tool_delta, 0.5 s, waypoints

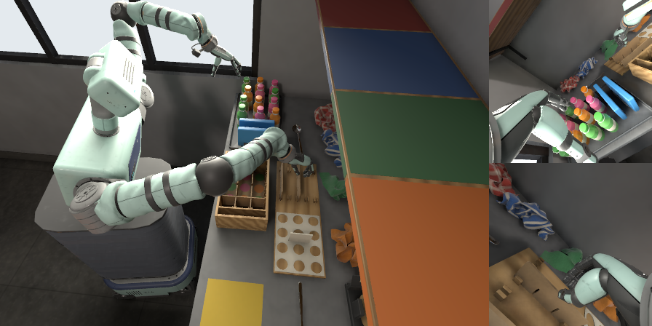R 213 778 590, 13 99 -2, 99 -13 -10, 11, tips 12 28 104, 18 51 105, 4 51 105. L -67 593 928, 0 100 0, -100 0 -6, 81, tips 13 10 103, 18 -89 104, 3 -90 105. Base. Camera 1645, 1 77 63, 100 -1 0

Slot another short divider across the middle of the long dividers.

R499495524498500499501t500500500i500500500m500500500 L500500500500500500500
